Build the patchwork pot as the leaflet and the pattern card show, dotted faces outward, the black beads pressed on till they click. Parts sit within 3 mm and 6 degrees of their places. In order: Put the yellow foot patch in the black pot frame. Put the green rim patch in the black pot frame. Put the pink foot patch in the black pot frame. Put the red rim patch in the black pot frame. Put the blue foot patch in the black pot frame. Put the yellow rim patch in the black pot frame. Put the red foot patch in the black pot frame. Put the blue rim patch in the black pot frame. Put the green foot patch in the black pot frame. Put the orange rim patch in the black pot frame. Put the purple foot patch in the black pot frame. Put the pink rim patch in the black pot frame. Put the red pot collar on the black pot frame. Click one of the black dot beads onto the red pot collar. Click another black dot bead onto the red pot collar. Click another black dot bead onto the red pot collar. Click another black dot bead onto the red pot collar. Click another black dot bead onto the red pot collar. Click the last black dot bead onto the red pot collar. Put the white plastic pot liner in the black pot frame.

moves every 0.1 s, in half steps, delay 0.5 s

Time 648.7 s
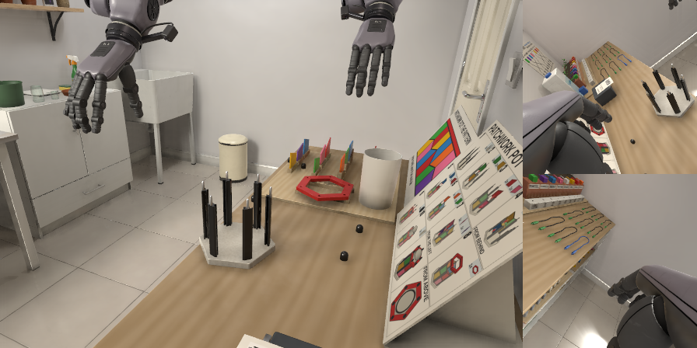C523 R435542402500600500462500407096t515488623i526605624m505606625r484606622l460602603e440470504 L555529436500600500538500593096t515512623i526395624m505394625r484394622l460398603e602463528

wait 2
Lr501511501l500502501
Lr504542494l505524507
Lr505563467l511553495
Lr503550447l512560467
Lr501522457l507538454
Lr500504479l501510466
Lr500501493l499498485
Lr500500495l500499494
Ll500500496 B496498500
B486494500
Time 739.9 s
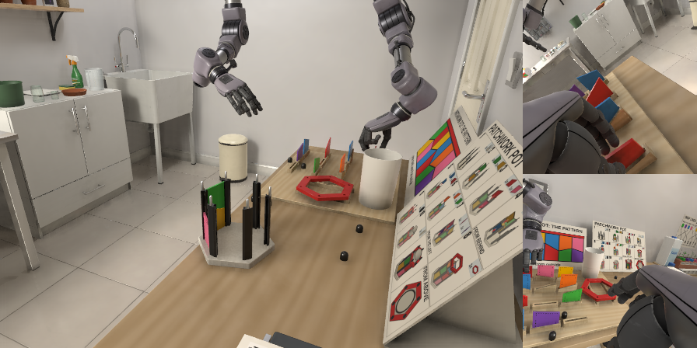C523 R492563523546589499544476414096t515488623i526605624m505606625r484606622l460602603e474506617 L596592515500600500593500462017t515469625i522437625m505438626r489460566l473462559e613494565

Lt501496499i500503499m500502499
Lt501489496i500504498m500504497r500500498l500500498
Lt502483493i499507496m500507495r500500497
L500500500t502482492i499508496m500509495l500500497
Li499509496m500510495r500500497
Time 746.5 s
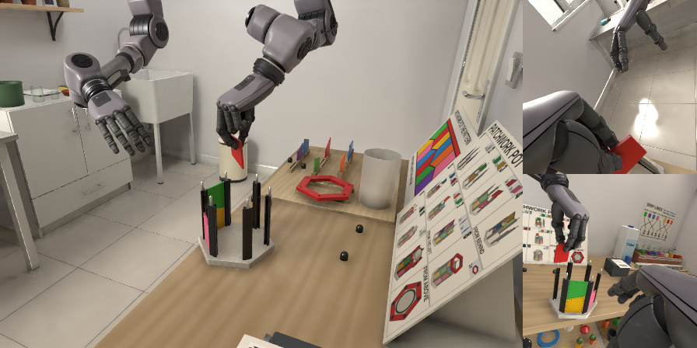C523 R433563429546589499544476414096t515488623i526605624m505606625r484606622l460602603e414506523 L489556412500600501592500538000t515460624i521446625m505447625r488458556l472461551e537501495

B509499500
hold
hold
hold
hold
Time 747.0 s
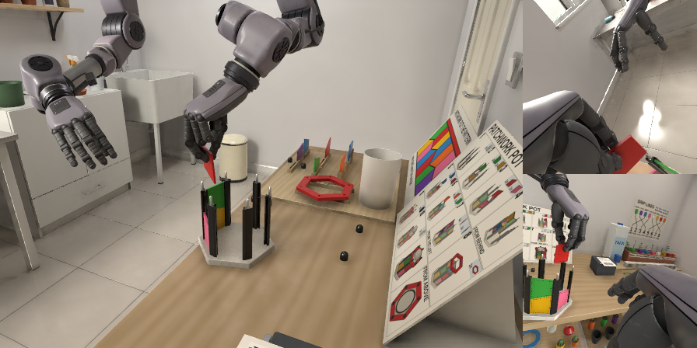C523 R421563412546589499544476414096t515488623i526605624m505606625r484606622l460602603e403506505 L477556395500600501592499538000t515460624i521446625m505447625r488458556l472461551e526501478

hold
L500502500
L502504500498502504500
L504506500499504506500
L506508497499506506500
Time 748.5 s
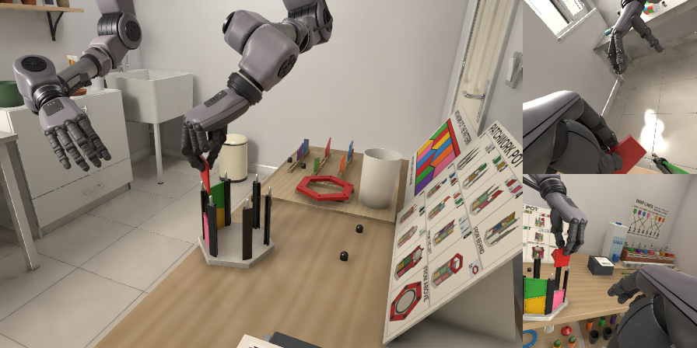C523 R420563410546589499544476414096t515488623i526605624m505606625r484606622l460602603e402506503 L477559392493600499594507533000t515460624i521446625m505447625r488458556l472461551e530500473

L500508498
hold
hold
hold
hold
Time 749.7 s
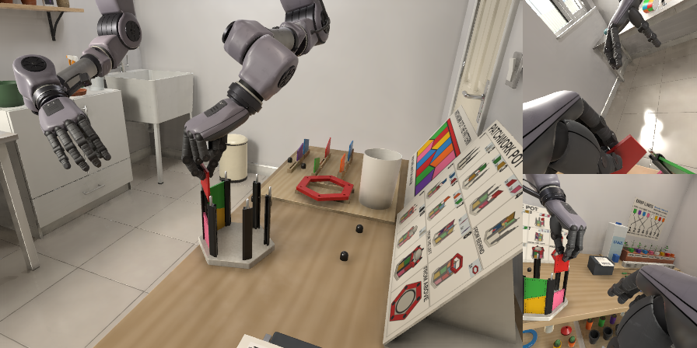C523 R420563410546589499544476414096t515488623i526605624m505606625r484606622l460602603e402506503 L477563392493600499594507533000t515460624i521446625m505447625r488458556l472461551e529500473

L500506500
L500506500
L500506500
L500506498t501482493i499508497m500509495r500499499l500499500
L502506498
L502506498
L502508500
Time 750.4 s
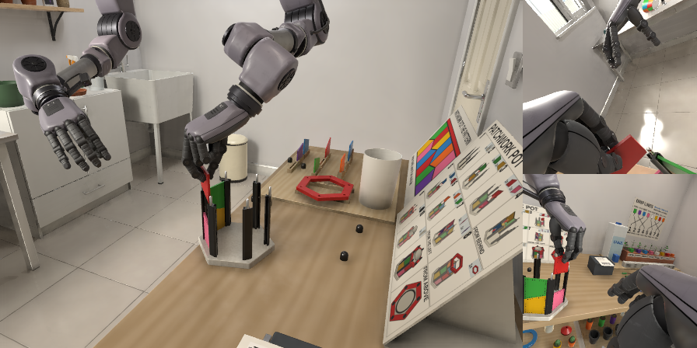C523 R420563410546589499544476414096t515488623i526605624m505606625r484606622l460602603e402506503 L477564392493600499594507533000t515460624i521446625m505447625r488458556l472461551e528501473

L500508498
L498506498
L498506500
L500506502
L500506500
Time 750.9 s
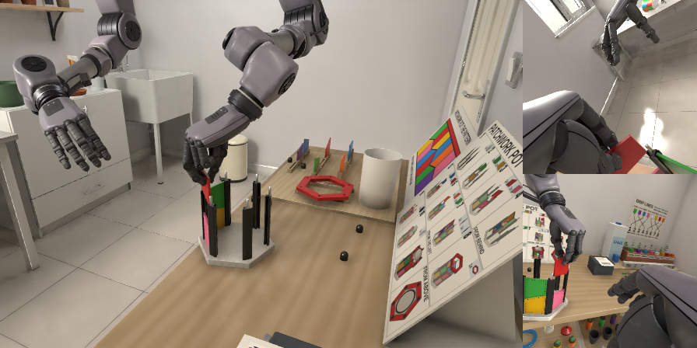C523 R420563410546589499544476414096t515488623i526605624m505606625r484606622l460602603e402506503 L477566392493600499594507533000t514460624i521446626m505447625r488457555l472460551e528501473

L500506500
L500508500
L500508500
L500506500
L500506500
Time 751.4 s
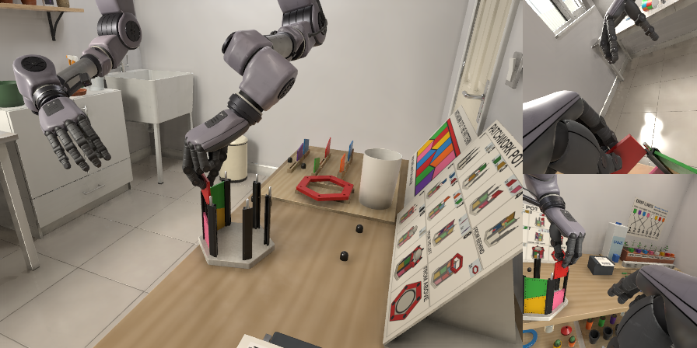C523 R420563410546589499544476414096t515488623i526605624m505606625r484606622l460602603e402506503 L477568392493600499594507533000t514460624i521446626m505447625r488457555l472460551e527501473

L500508502
L500508500
L500508500
L498508500
L498510500
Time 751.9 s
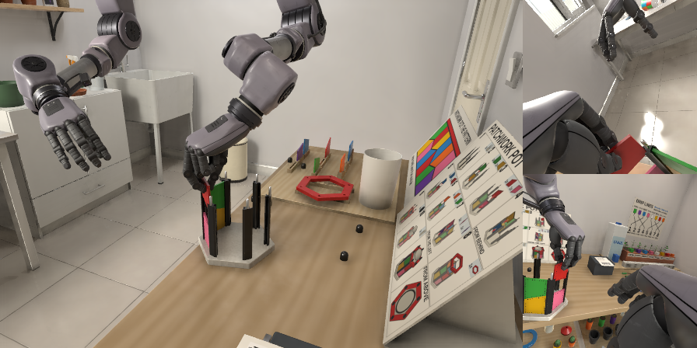C523 R420563410546589499544476414096t515488623i526605624m505606625r484606622l460602603e402506503 L477570392493600499594507533000t514460624i521446626m505447625r488457555l472460551e526501472

L500512500
L500512500
L500512500
L500512500
L500510500
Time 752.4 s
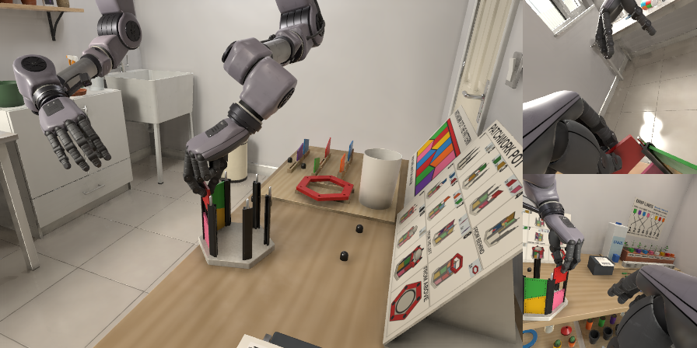C523 R420563410546589499544476414096t515488623i526605624m505606625r484606622l460602603e402506503 L477572392493600499594507533000t514460624i521446625m505447625r488457555l472460551e525502472

L500510500t503482493
L500510500
L500512500
L500512500
L500512500
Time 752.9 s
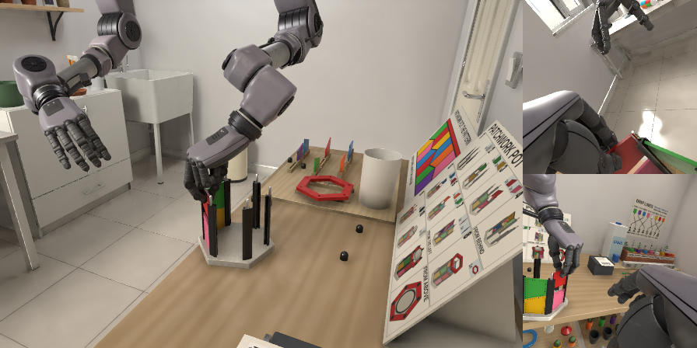C523 R420563410546589499544476414096t515488623i526605624m505606625r484606622l460602603e402506503 L477575392493600499594507533000t514460624i521446625m505447625r488457555l472460551e524502472

L500510500
L500508498
hold
hold
hold
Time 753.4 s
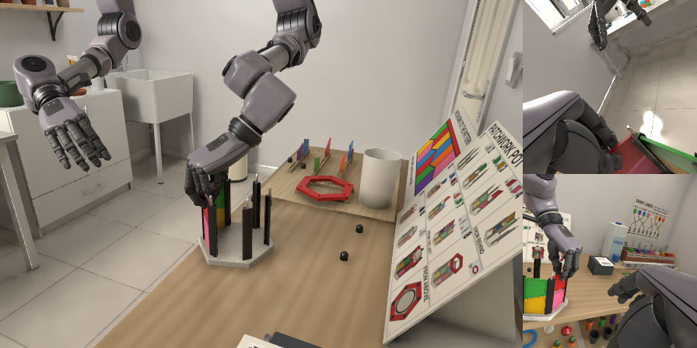C523 R420563410546589499544476414096t515488623i526605624m505606625r484606622l460602603e402506503 L477578392493600499594507533000t515460624i521446625m505447625r488457555l472460551e523503471

Lt501490497i500504499m500505498
Lt500499500i500501500m500501500
Lt500501500i500499500m500499500
hold
Lt500500499i500499499m500499499
Lt500501500i500499500m500499500
Lt500504500i500495500m500495500
Lt500509500i501492500m500492500r500502504l500502504
Lt500507500r500501505l500501504
Lt500504500i500496500r500500506l500501505
Li500499500r500501506l500501504
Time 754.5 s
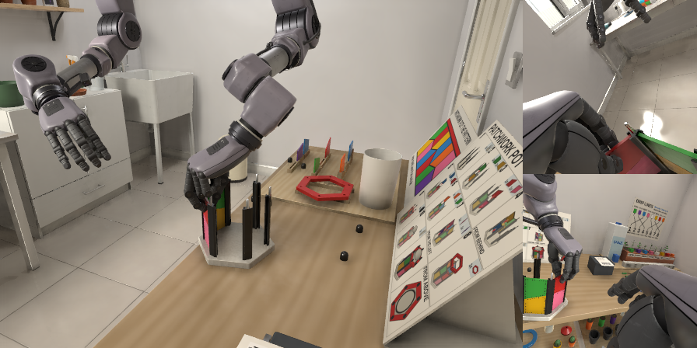C523 R420563410546589499544476414096t515488623i526605624m505606625r484606622l460602603e402506503 L477580392493600499594507533003t515462624i521444625m505445625r488457555l472460551e523503470

Ll500501504
Lr500502504
hold
Lr500500501
hold
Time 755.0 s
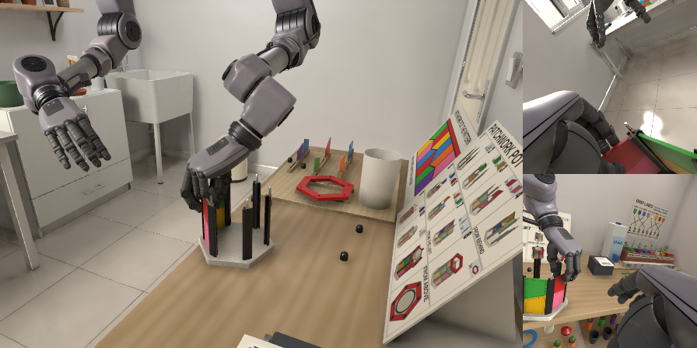C523 R420563410546589499544476414096t515488623i526605624m505606625r484606622l460602603e402506503 L477580392493600499594507533018t515470625i522436625m505437625r488458561l473461556e523503470

hold
L500492500
L498480500
L498470500
L498464500
L500462500
L502462498500502500500
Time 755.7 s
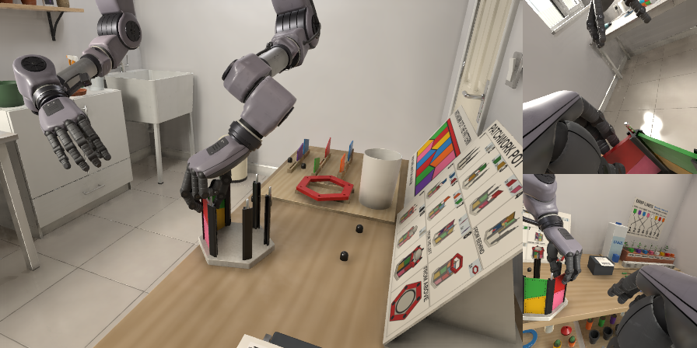C523 R420563410546589499544476414096t515488623i526605624m505606625r484606622l460602603e402506503 L477579392493600499594507533019t515470625i522437625m505437625r489460566l473462559e523503471

L500468500502506500500
L500474502502512498500
L504472506500520498500
L511468513500528498500
L519478529502532498500
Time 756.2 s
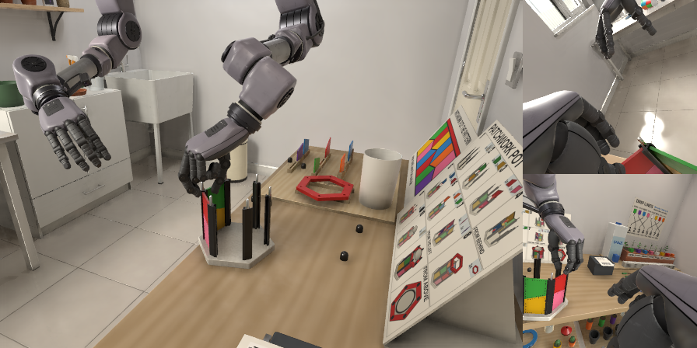C523 R420563410547589499544476414096t515488623i526605624m505606625r484606622l460602603e402506503 L477569392493600499594507533019t515470625i522437625m505437625r489460566l473462559e526501472

L526488540500534496500
L530498546500534496500
L530502548500534498500
L532502547502536498500
L532502545502536496500
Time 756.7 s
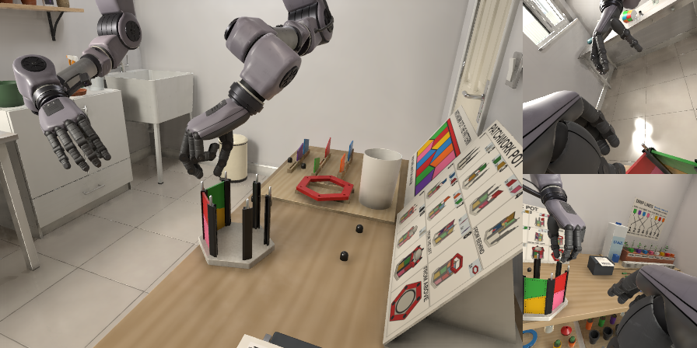C523 R420563410547589499544476414096t515488623i526605624m505606625r484606622l460602603e402506503 L480562395495600500599505512019t515470625i522437625m505437625r489460566l473462559e532499470

L528502540500532496500
L521502536500528498500
L519502531500522498500
L512502519500516498500
L507502511
